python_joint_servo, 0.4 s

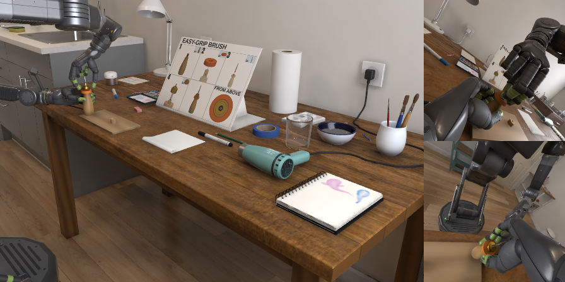R joints 85 11 -102 55 126 -89 -111, 468 -47 120, 0 -4 -100, -87 49 -2, 34, tips 15 23 124, 23 71 125, 7 71 125, -10 40 66, -21 39 60. L joints 17 22 -50 86 36 8 70, 464 -47 73, 18 -98 -12, -98 -16 -13, 22, tips 16 -30 124, 21 -66 125, 4 -68 125, -12 -68 121, -28 -65 109. Torso joints 313. Base. Camera -193 -1395 476, 64 67 -37, 72 -69 0
right.servo_j([1.483, 0.194, -1.778, 0.957, 2.195, -1.558, -1.932])
right.gripper.move(0.034)
right.move_thumb(0.015, 0.023, 0.124)
right.move_index(0.023, 0.071, 0.125)
right.move_middle(0.007, 0.071, 0.125)
right.move_ring(-0.010, 0.040, 0.066)
right.move_little(-0.021, 0.039, 0.060)
left.servo_j([0.292, 0.376, -0.880, 1.507, 0.623, 0.146, 1.220])
left.gripper.move(0.022)
left.move_thumb(0.016, -0.030, 0.124)
left.move_index(0.021, -0.066, 0.125)
left.move_middle(0.004, -0.068, 0.125)
left.move_ring(-0.012, -0.068, 0.121)
left.move_little(-0.028, -0.065, 0.109)
torso.move(0.313)
base.move(0.000, 0.000, 0.000)

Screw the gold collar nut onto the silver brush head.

right.servo_j([1.478, 0.210, -1.771, 0.974, 2.198, -1.522, -1.874])
right.gripper.move(0.017)
right.move_thumb(0.016, 0.035, 0.122)
right.move_index(0.023, 0.064, 0.125)
right.move_middle(0.006, 0.063, 0.124)
right.move_ring(-0.010, 0.040, 0.064)
right.move_little(-0.021, 0.039, 0.058)
left.gripper.move(0.007)
left.move_thumb(0.017, -0.052, 0.116)
left.move_index(0.021, -0.053, 0.121)
left.move_middle(0.004, -0.061, 0.123)
left.move_ring(-0.012, -0.066, 0.121)
left.move_little(-0.028, -0.066, 0.109)
